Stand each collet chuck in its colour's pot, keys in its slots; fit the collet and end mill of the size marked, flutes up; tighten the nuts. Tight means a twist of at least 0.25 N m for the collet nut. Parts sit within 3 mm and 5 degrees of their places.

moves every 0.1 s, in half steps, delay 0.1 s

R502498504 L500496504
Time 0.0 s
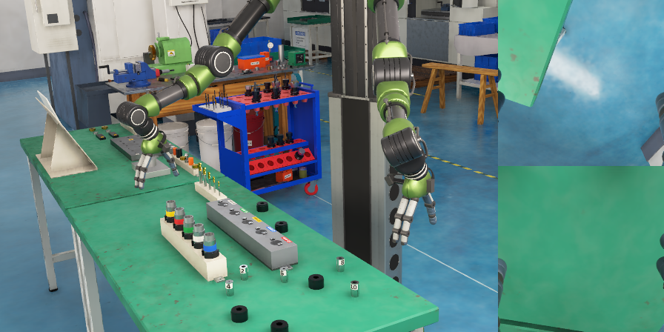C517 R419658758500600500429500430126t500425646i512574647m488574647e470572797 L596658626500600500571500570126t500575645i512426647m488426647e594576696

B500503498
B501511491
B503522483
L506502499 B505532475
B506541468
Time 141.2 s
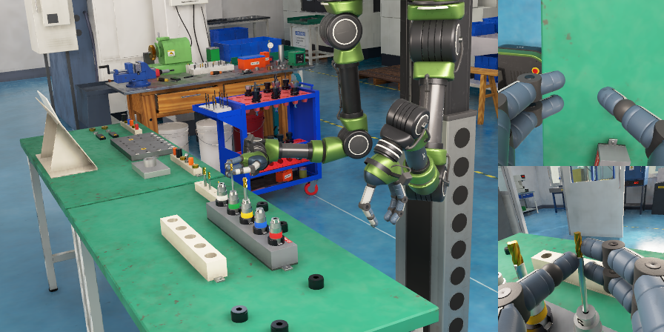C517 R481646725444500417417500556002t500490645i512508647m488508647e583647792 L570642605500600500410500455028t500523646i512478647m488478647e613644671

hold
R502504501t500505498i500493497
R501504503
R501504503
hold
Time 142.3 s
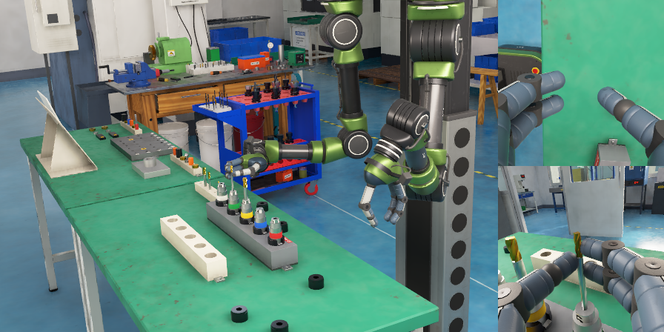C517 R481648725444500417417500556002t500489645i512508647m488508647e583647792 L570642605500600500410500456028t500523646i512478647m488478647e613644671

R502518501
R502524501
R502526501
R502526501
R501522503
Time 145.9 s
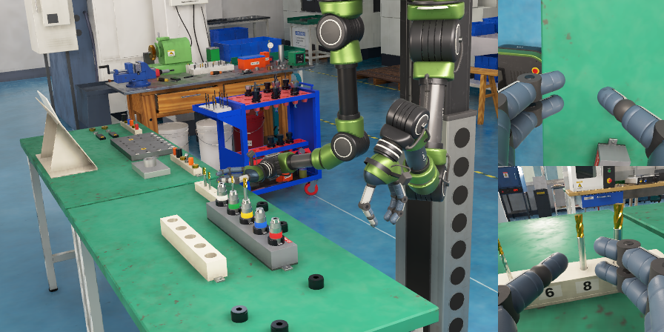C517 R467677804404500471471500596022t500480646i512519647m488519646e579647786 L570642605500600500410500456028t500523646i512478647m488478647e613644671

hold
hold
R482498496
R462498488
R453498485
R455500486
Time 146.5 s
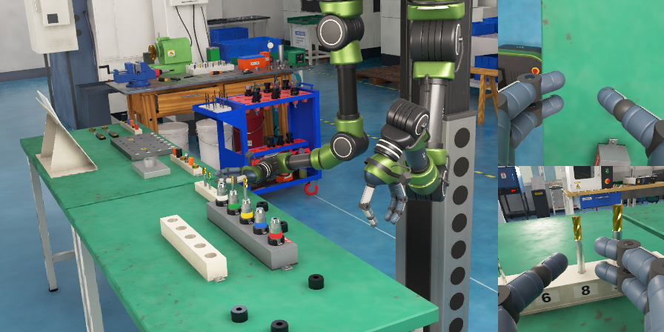C517 R464676803404500472472500596022t500480646i512519647m488519646e577647788 L570642605500600500410500455028t500523646i512478647m488478647e613644671

R469500490
hold
hold
R499498502
hold
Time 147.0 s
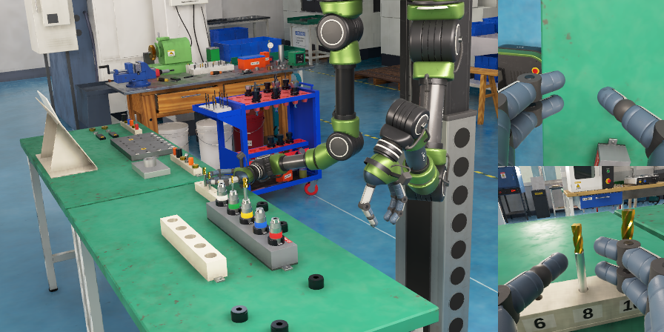C517 R459677801404500472472500596022t500480646i512519647m488519646e575647790 L570642605500600500410500456028t500523646i512478647m488478647e613644671

hold
Rt500504500i500494499m500497500
Rt500505500m500496500
Rt500505500i500494500
Rt500505500i500495500m500496500
Rt500505500i500495500m500496500
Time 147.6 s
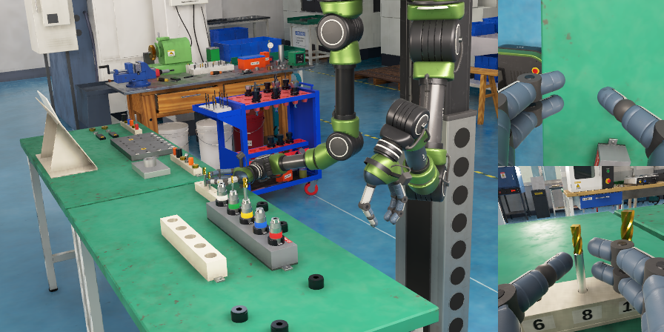C517 R458677802404500472472500596012t500485646i512513647m488515646e575647790 L570642605500600500410500456028t500523646i512478647m488478647e613644671

Rt500505500i500494500m500496500
Rt500505500i500495500m500496500
R502496501t500500499i500500499m500496501
R502480501t500500499i500500499m500496500
R502460501t500502499i500497499m500499500
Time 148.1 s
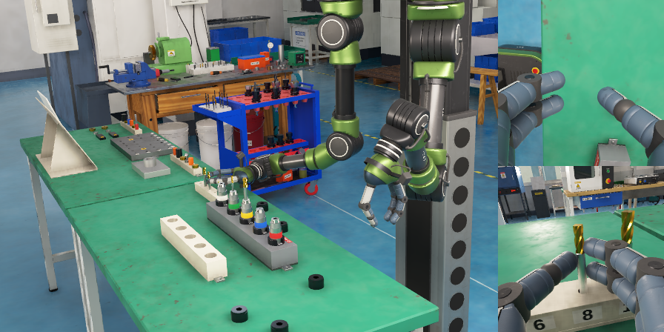C517 R458676802404500472472500596006t500488646i512511647m488510647e575647790 L570642605500600500410500456028t500523646i512478647m488478647e613644671

R502442497500498500500t500506499i500495499m500498499
R506432487500492500500t500509497i500493498m500496498
R513430456500484500500
R521430421500476500500m500495497
R528432388500470500500m500494497
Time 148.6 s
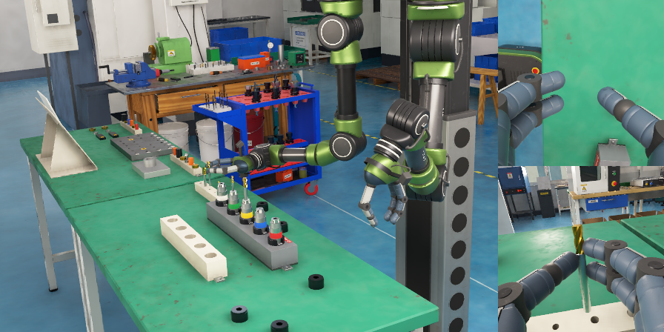C517 R460664796406500465465500594004t500490645i512510647m488511647e578647788 L570642605500600500410500456028t500523646i512478647m488478647e613644671

R532434369499466502500
R534434359499462502500
R537434354499460502500
R537434354499460502500
R535436357499462502500
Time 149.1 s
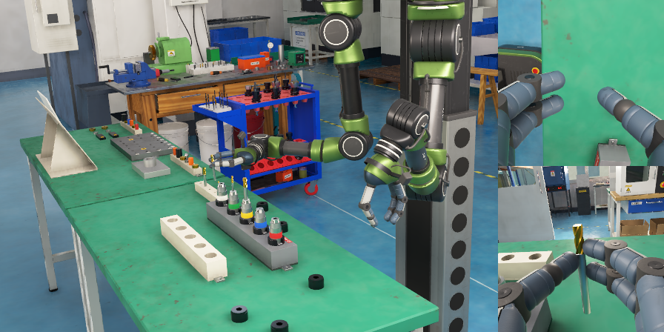C517 R466651767417500444444500583003t500490645i512510647m488511646e585646787 L570642605500600500410500456028t500523646i512478647m488478647e613644671

R532444369499466502500
R528458388500470500500
R521484421500476500500
R511508455500484500500
R507516481
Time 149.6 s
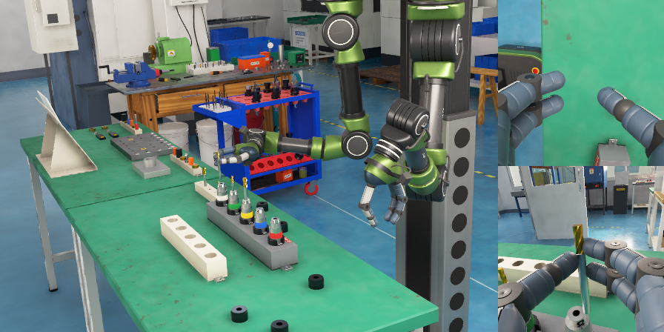C517 R471644746429500429429500571003t500490645i512510647m488511646e584647790 L570642605500600500410500456028t500523646i512478647m488478647e613644671

hold
R503504499
hold
hold
R502500501493498503500
R503500499490498505500
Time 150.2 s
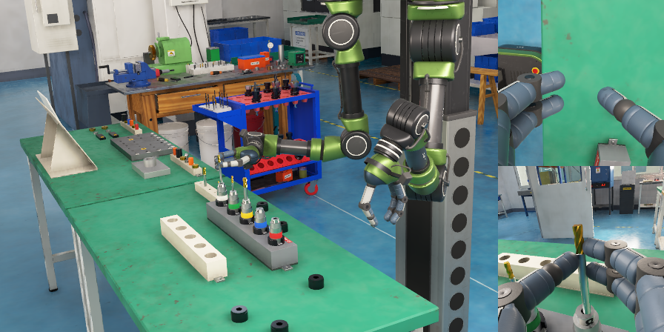C517 R472646745431500428428500569003t500490645i512510647m488511646e584647790 L570642605500600500410500455028t500523646i512478647m488478647e613644671

R503500499490500505500
hold
hold
hold
hold
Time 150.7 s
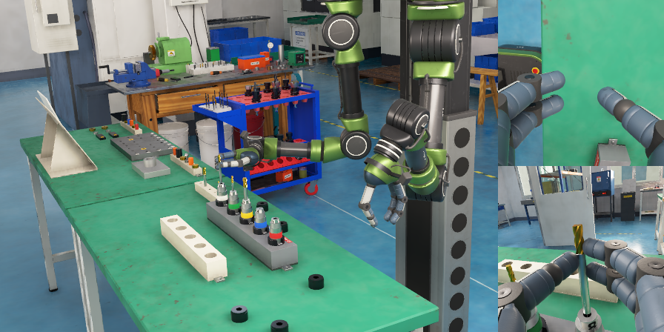C517 R472646745431495428428502569003t500490645i512510647m488511646e584647790 L570642605500600500410500456028t500523646i512478647m488478647e613644671

R502500501
hold
R502502501
hold
R502504501
R502506501
hold
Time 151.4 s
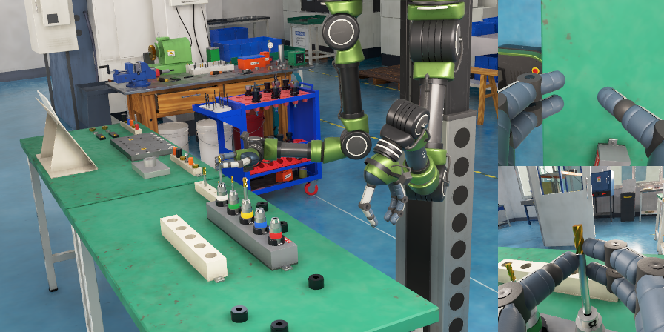C517 R472646745431495428428502569003t500490645i512510647m488511646e584647790 L570642605500600500410500456028t500523646i512478647m488478647e613644671

hold
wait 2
R502500504
R502504504
R502508504
R502514501
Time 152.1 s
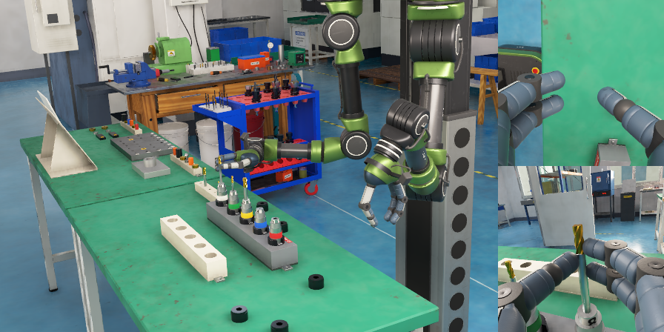C517 R472647745431495428428502569003t500490645i512510647m488511646e584647790 L570642605500600500410500456028t500523646i512478647m488478647e613644671

R502518501
R502522501
R502526501
R502526501
R502524501
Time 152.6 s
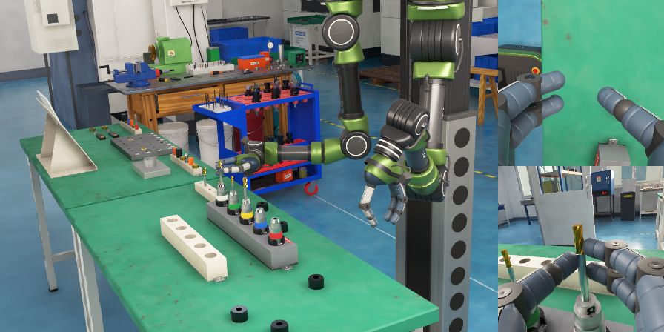C517 R472652745431495428428502569003t500490645i512510647m488511646e584647790 L570642605500600500410500456028t500523646i512478647m488478647e613644671

R501518503
hold
hold
hold
R502500501
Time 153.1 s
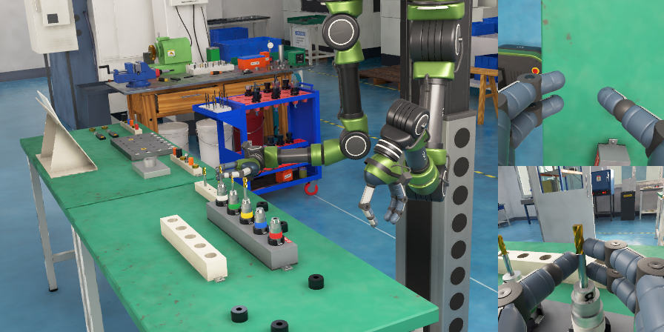C517 R472655745431495428428502569003t500490645i512510647m488510646e583647790 L570642605500600500410500456028t500523646i512478647m488478647e613644671

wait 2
Rt500503499i500496499m500497499
Rt500499500i500499500m500499500
Rt500498500i500502500m500502500
R504498505t500498500i500503500m500503500
R517500518t500497500i500504500m500504500
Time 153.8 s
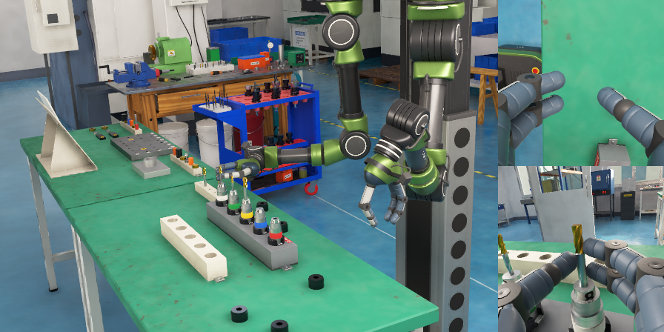C517 R472655745431495428428502569007t500488646i512511647m488512647e583647790 L570642605500600500410500456028t500523646i512478647m488478647e613644671

R530502535500502500500t500492500i500508500m500508500
R540514560500510500500t500492500i500508499
R542530583501520498500
R534550604503530499500
R523564618504538498500i500501500
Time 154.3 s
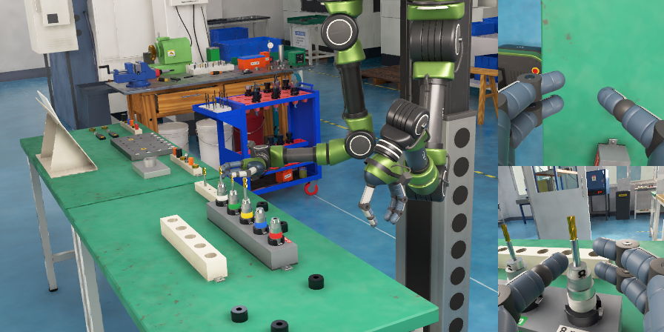C517 R478658755426496432432502574023t500479646i512520646m488520647e591645786 L570642605500600500410500456028t500523646i512478647m488478647e613644671

R515574627504540498500
R509578628503542495500
R506574619503540495500
R501564604504536498500
R487546570504526498500
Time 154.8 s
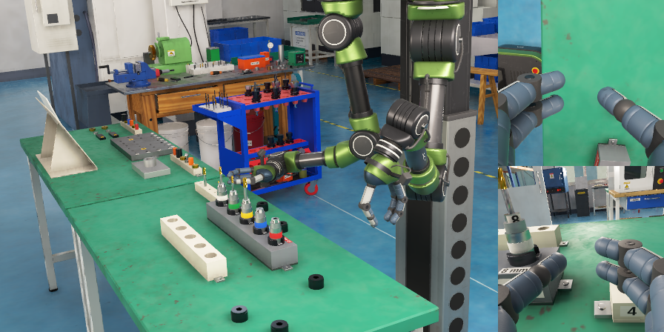C517 R480672780411499454454501589024t500479646i512520647m488520647e591645780 L570642605500600500410500455028t500523646i512478647m488478647e613644670

R477528537503518499500
R477514514501510498500
hold
hold
R500498500500502500500
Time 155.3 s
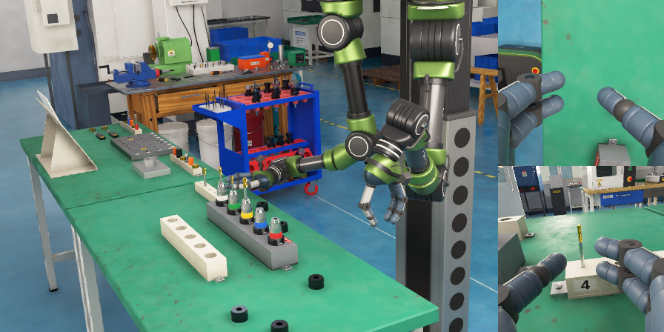C517 R476677786407500463463500593024t500479646i512520647m488520647e589645780 L570642605500600500410500456028t500523646i512478647m488478647e613644671

hold
hold
hold
R483500494t500503500i500497500m500497500
R465500485t500504498i500498499m500497499
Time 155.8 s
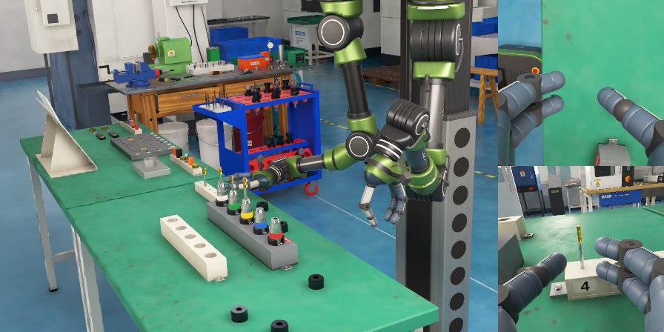C517 R476677786407500464464500593024t500479646i512520647m488520647e590645781 L570642605500600500410500456028t500523646i512478647m488478647e613644671

R452498482t500503500i500497500m500497500
R452498482t500503499
R467498489t500500501
hold
hold
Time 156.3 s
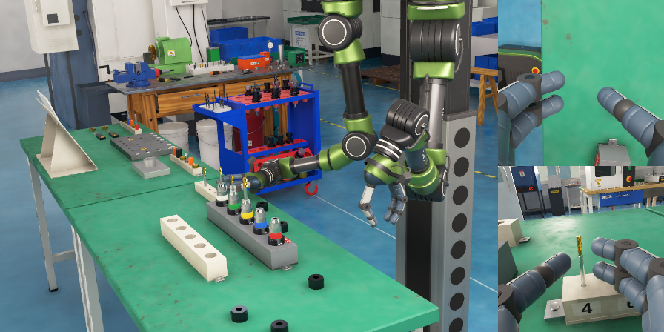C517 R468677783407500464464500593017t500483645i512517647m488517647e586646785 L570642605500600500410500456028t500523646i512478647m488478647e613644671

hold
hold
Rt500506500i500495500m500495500
R502500501
Rt500506500i500495500m500495500
Rt500506500i500495500m500495500
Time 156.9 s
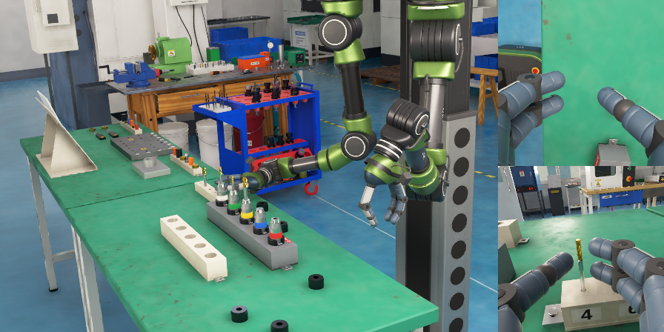C517 R468677783407500464464500593009t500487646i512513647m488513647e586646785 L570642605500600500410500455028t500523646i512478647m488478647e613644671

Rt500506500i500495500m500495500
Rt500506500i500495500m500495500
Rt500501500i500499500m500495500
R502496501t500504498i500497499m500498499
R502480501t500507496i500495497m500496497
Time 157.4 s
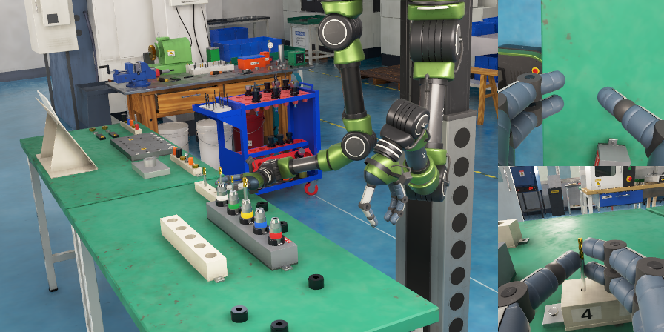C517 R468677783407500464464500593001t500491647i512510647m488509648e586646785 L570642605500600500410500456028t500523646i512478647m488478647e613644671

R502460501t500508496m500495497
R500440500500498500500t500508497i500494498
R499426502500494500500t500507497i500494498m500494498
R497402501500490500500
R496382495499486502500
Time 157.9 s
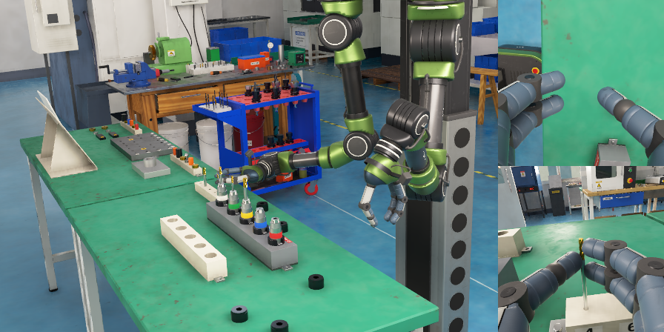C517 R468667782407500462462500593000t500493645i512509647m488509647e588646784 L570642605500600500410500456028t500523646i512478647m488478647e613644671

R498368473499482502500
R504366441499480502500
R513380407500478500500
R525398381499478502500
R531416364499476502500
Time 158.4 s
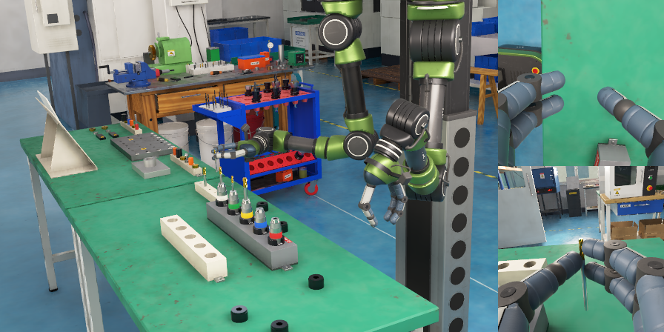C517 R468643772413501451451500587000t500493645i512509647m488509647e589646785 L570642605500600500410500456028t500523646i512478647m488478647e613644671

R536430355499476502500
R540440350499476502500
R545448349499476502500
R548452348499476502500
R552458349500476500500
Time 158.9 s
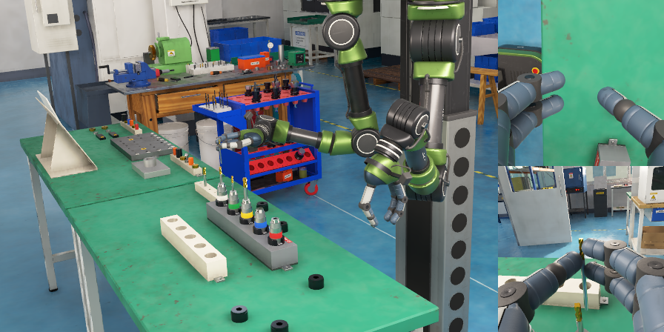C517 R475629742421500438438500579000t500493645i512509647m488509647e593645792 L570642605500600500410500456028t500523646i512478647m488478647e613644671

R558462347500476500500
R562464348500476500500
R567470348499474502500
R568476349499474502500
R570490350500474500500
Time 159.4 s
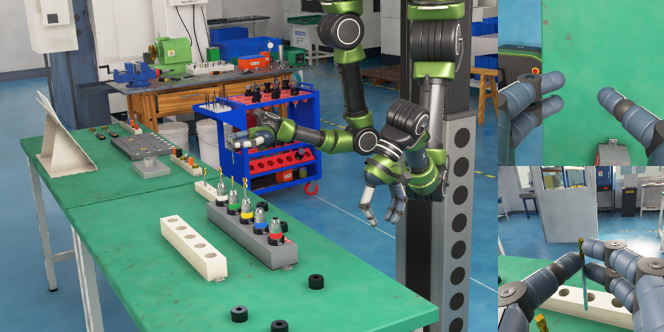C517 R487622711432500426426500568000t500493645i512509647m488509647e587646797 L570642605500600500410500456028t500523646i512478647m488478647e613644671

R571508356500474500500
R563548381500476500500
R550586413500476500500
R534610450500478500500
R520614479500480500500
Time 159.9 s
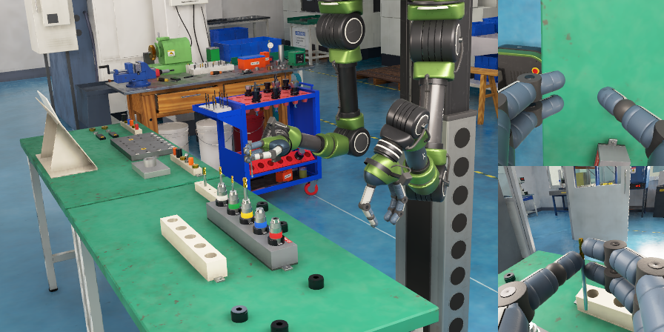C517 R499629687445500416416500555000t500493645i512509647m488509647e580647797 L570642605500600500410500456028t500523646i512478647m488478647e613644671

R511596497500486500500
R505572503
R502542504500496500500
hold
R502508501
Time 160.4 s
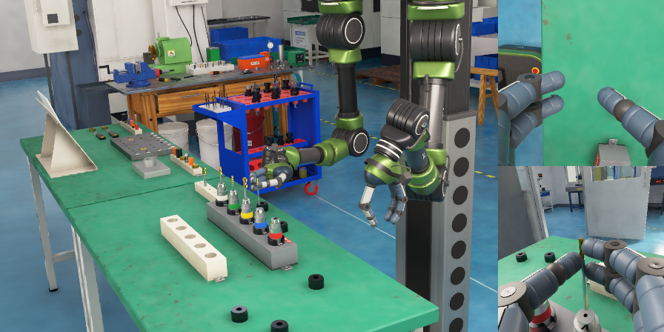C517 R501645685452500412412500548000t500493645i512509647m488509647e580647796 L570642605500600500410500455028t500523646i512478647m488478647e613644671

Rt500506498i500493497m500493497
hold
hold
hold
R502500501
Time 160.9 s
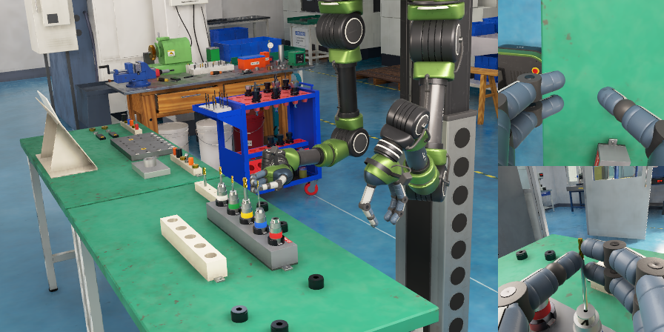C517 R501646685452500412412500548000t500492646i512509646m488509646e580647796 L570642605500600500410500456028t500523646i512478647m488478647e613644671

hold
R502502501
R502504501
R502506501
hold
hold
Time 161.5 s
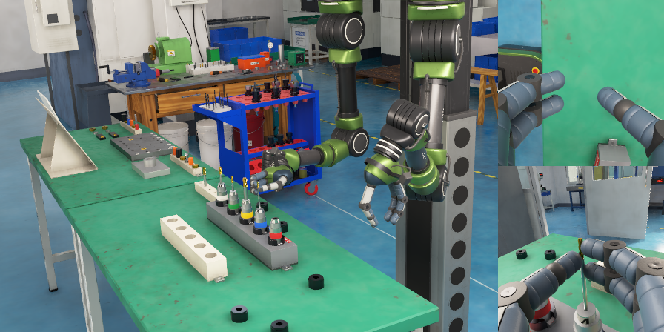C517 R501647685452500412412500548000t500492646i512509646m488509646e580647796 L570642605500600500410500456028t500523646i512478647m488478647e613644671

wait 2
R503500502
R503502502
R503508502
R502512504
R502518504
R501522503
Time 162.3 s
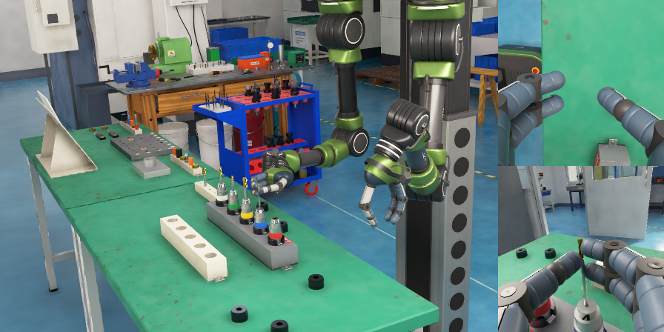C517 R501648685452500412412500548000t500492646i512509646m488509646e580647796 L570642605500600500410500456028t500523646i512478647m488478647e613644671

R502526501
R502526501
R502522501
R501518503
R501512503
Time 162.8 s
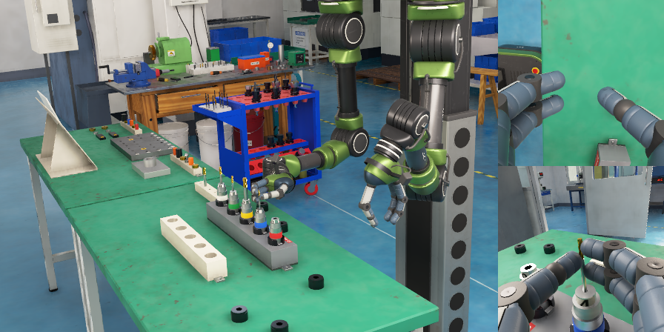C517 R501653685452500412412500548000t500492646i512509646m488509646e580647796 L570642605500600500410500456028t500523646i512478647m488478647e613644671

hold
hold
hold
hold
Rt500503499i500497499m500497499
Rt500501500i500499500m500499500
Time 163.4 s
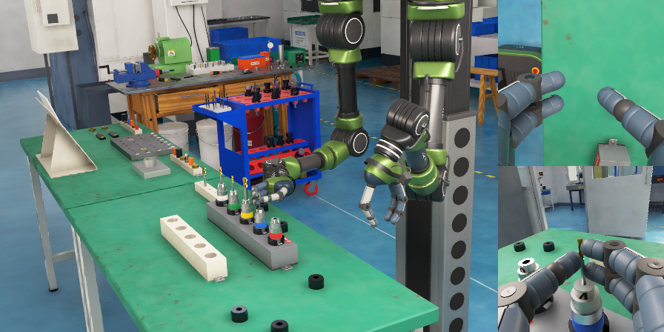C517 R501654685452500412412500548000t500492646i512509646m488509646e580647796 L570642605500600500410500456028t500523646i512478647m488478647e613644671

Rt500498500i500502500m500502500
R504498505t500497500i500503500m500503500
R512498522t500496500i500504500m500504500
R521490539t500491500i500508500m500508500
R518452539500508500500t500489499i500509500m500508500
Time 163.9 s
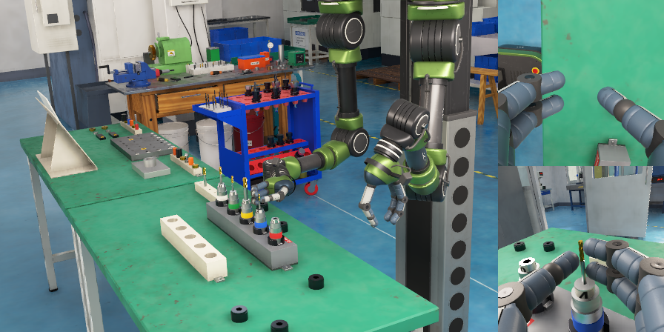C517 R502655686452500412412500548007t500488646i512512647m488512647e582647798 L570642605500600500410500456028t500523646i512478647m488478647e613644671

R503410533500518500500t500492499
R479386541499528502500m500504500
R454390563499532502500i500501500
R430420593499534502500
R413454616500536500500
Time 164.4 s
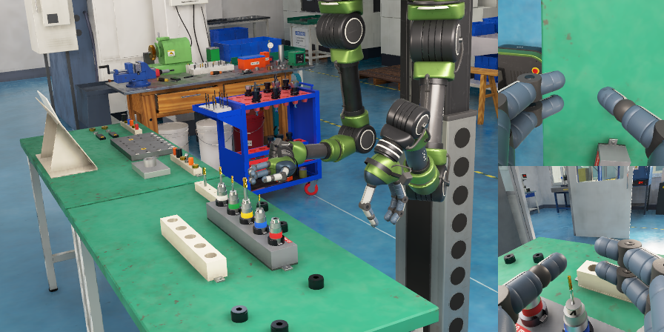C517 R499638695440500420420500560024t500479645i512520647m488520647e588645801 L571642605500600500410500455028t500523646i512478647m488478647e613644671

R404484631500536500500
R404502638498536499500
R408516643497536501500
R413524646499538502500
R420530650500538500500
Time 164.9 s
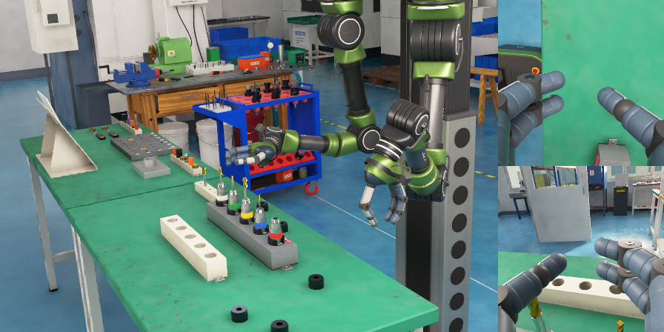C517 R480635722423500436436500577024t500479645i512520647m488520647e594645797 L570642605500600500410500456028t500523646i512478647m488478647e613644671

R431534655500538500500
R442536660500538500500
R455538663500538500500
R467538666500536500500
R478540668500536500500
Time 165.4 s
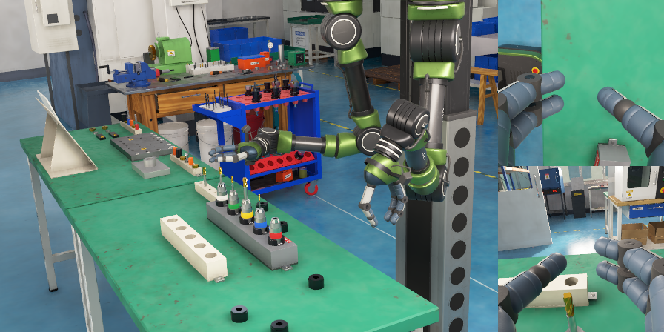C517 R467642753410500457457500590024t500479645i512520647m488520647e596644789 L570642605500600500410500456028t500523646i512478647m488478647e613644671

R486544669500536500500
R494548668500536500500
R499552667499534502500
R501558664500534500500
R504572656500534500500
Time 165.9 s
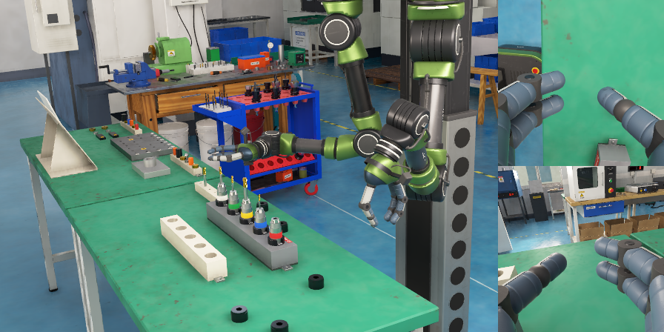C517 R464651787402500479479500598024t500479645i512520647m488520647e593645781 L570642605500600500410500456028t500523646i512478647m488478647e613644671

R505588640500534500500
R506604603500534500500
R507612564500530500500
R501596532500524500500
R495572516500518500500
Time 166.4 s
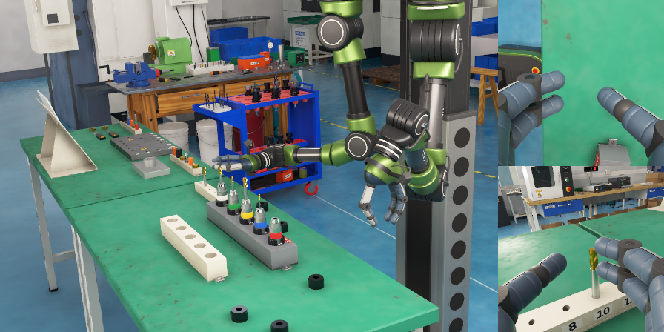C517 R464669809400500500500500600024t500479645i512520647m488520647e589645780 L570642605500600500410500456028t500523646i512478647m488478647e613644671

R493542507
hold
hold
hold
hold
